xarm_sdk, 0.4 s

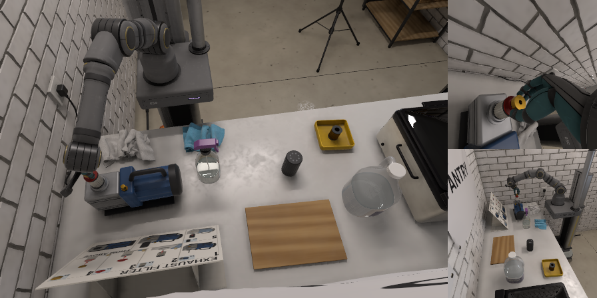R 493 -215 229, 0 0 -100, -71 -70 0, 27, tips 12 19 104, 19 60 105, 3 59 105. Base. Camera 882 142 923, -51 6 -86, 14 99 -2
arm.set_servo_cartesian([492.5, -215.5, 228.9, -180.0, -0.1, -45.5])
arm.set_gripper_position(289)
arm.move_thumb(12.0, 19.2, 104.3)
arm.move_index(19.0, 59.6, 105.5)
arm.move_middle(2.8, 58.8, 105.4)
base.move(0.0, 0.0, 0.0)

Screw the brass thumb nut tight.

arm.set_servo_cartesian([491.3, -215.1, 229.8, -180.0, -0.1, 7.8])
arm.set_gripper_position(398)
arm.move_thumb(13.0, 14.1, 104.3)
arm.move_index(18.1, 64.7, 105.5)
arm.move_middle(2.9, 64.5, 105.4)
